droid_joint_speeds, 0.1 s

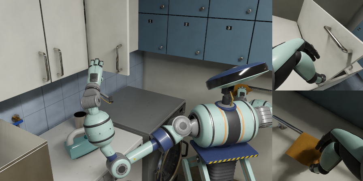R joints 48 70 -61 105 153 67 -77, 638 -510 925, 73 -46 -51, 42 -28 86, 45, tips 15 16 124, 21 77 125, 4 77 125, -12 76 121. L joints 145 118 -66 103 125 -56 -19, 224 582 1333, 96 -22 -18, -17 5 -98, 49, tips 15 -15 124, 21 -79 125, 4 -80 125, -12 -80 121. Torso joints 285. Camera -924 664 1716, 90 -20 -39, -22 -98 0

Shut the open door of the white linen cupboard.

[-0.13, 0.17, 0.00, 0.46, 0.26, 0.27, -0.10, 0.53, 0.000, 0.000, 0.000, 0.000, 0.000, 0.000, 0.000, 0.000, 0.000, 0.000, 0.000, 0.000, 0.00, 0.00, 0.00, 0.00, 0.00, 0.00, 0.00, 0.49, 0.000, 0.000, 0.000, 0.000, 0.000, 0.000, 0.000, 0.000, 0.000, 0.000, 0.000, 0.000, 0.000]
